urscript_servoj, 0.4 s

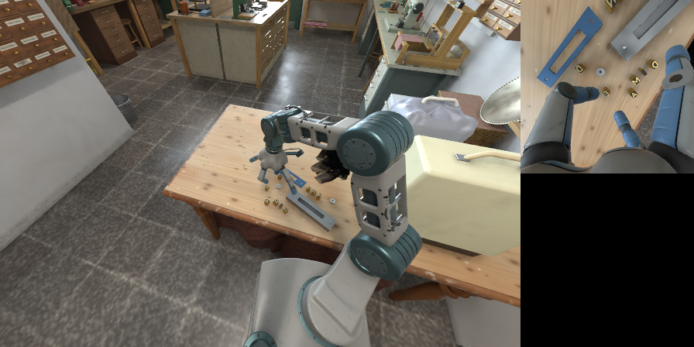R joints 35 -82 26 95 0 59 -99, 478 206 113, 1 0 -100, -82 57 0, 43, tips 0 -32 157, 117 0 143, 0 30 157, -116 0 145. Torso joints 540. Camera 14 176 725, 60 10 -79, 17 -99 0
servoj([0.6142, -1.4346, 0.4552, 1.6585, 0.0027, 1.0215, -1.7218])
rq_move(186)
set_thumb([0.000, -0.032, 0.157])
set_index([0.117, 0.000, 0.143])
set_middle([0.000, 0.030, 0.157])
set_ring([-0.116, 0.000, 0.145])
set_torso([0.540])

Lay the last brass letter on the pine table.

servoj([0.6550, -1.4193, 0.3178, 1.6716, 0.0017, 1.1519, -1.7766])
rq_move(12)
set_thumb([0.000, -0.089, 0.158])
set_index([0.124, 0.000, 0.138])
set_middle([0.000, 0.090, 0.158])
set_ring([-0.123, 0.000, 0.139])
